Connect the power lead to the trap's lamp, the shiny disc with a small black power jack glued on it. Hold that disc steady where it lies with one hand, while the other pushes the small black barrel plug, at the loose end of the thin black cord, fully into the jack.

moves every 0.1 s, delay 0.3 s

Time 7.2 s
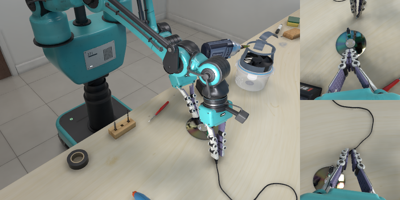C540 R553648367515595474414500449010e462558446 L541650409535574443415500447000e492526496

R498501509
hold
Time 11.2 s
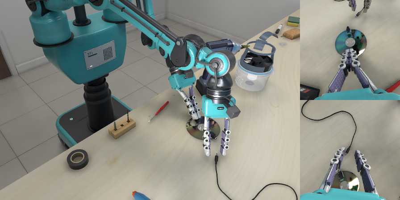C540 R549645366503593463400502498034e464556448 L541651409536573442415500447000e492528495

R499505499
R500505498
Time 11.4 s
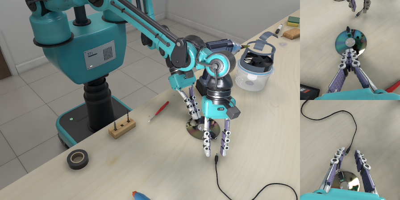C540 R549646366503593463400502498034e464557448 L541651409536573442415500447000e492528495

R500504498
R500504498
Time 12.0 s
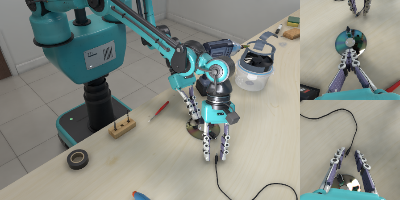C540 R549650364503593463400502498034e464560447 L541651409536573442415500447000e492528495

R500498501 L500499500
hold
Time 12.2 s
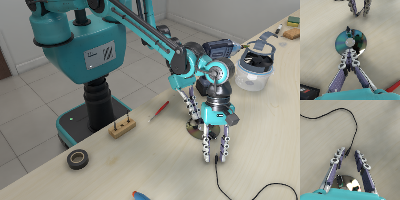C540 R549651364503593463400502498034e464561447 L541651409536573442415500447000e492528495

hold
L499499501
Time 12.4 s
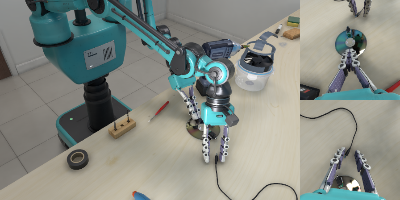C540 R549651364503593462400502498034e464562447 L541651409536573442415500447000e492528495

hold
hold
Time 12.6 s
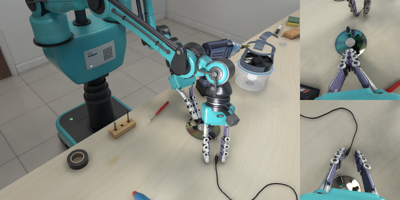C540 R549651364503593463400502498034e464562447 L541651409536573442415500447000e492528495

R499499500500500499466
hold
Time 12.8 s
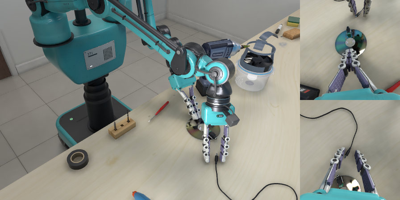C540 R549651364503593463400502498034e464562447 L541651409536573442415500447000e492528495

hold
hold
R500499501
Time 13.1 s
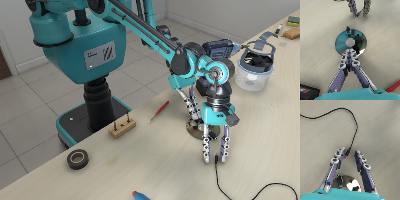C540 R549651364503593463400503498034e464561447 L541651409536573442415500447000e492528495

hold
hold
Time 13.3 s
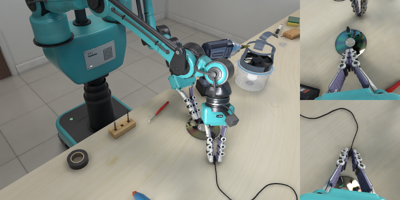C540 R549651364504593463400503498009e464561447 L541651409536573442415500447000e492528495

hold
hold
R502496504500497500500
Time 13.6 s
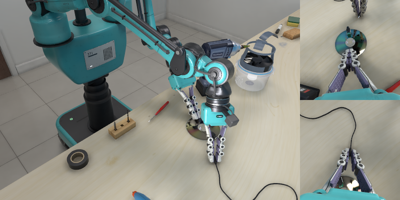C540 R549651364504593463400503498009e464561447 L541651409536573442415500447000e492528495

R505493507500493501500 L500499501499501499500
R509491511500488501500
R512491513500484501500 L500500501499502499500
R513494515500482501500 L500502501
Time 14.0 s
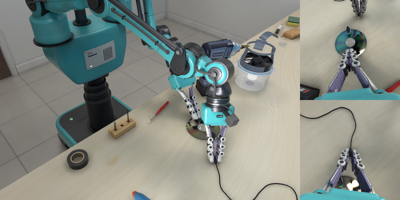C540 R550651364504593463400503497009e464561447 L541651409536573442415500447000e492528495

R513497516499482501500 L500504500
R512500518500482500500 L500506500
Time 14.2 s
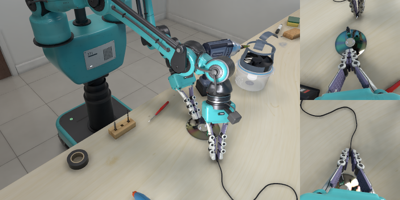C540 R551650366506593463401502490009e464559448 L541651409536572441415500448000e492528495

R512502518500483500500 L500508500
R508502516500485500500
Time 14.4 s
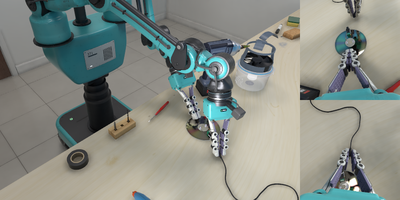C540 R554649368509593464402501479009e465557449 L541652409536572440414500449000e493528495

R505503513500489501500 L500508500
R501503509500493501500
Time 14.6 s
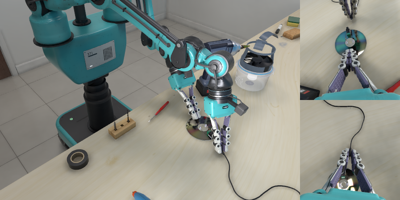C540 R555648371512593464404501471009e465555450 L541652409536571440414500449000e493529494

R500502506500496501500
R499501504
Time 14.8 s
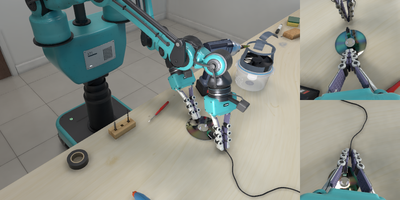C540 R558649375516593466409501459009e465554451 L541652409536571439414500449000e493529494

hold
hold
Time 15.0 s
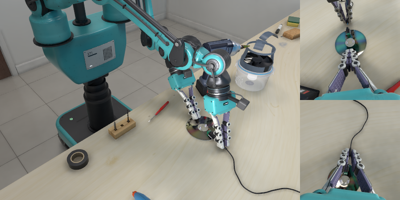C540 R558650377517593467411500454009e465553451 L541652409536570439414500449000e493529494

hold
hold
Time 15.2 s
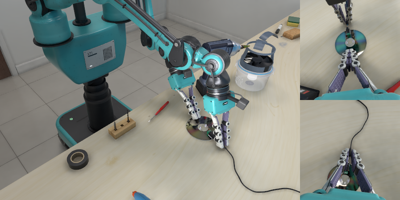C540 R558650377518593467412500453009e465553452 L541652409536570439414500449000e493529494

hold
R500500499
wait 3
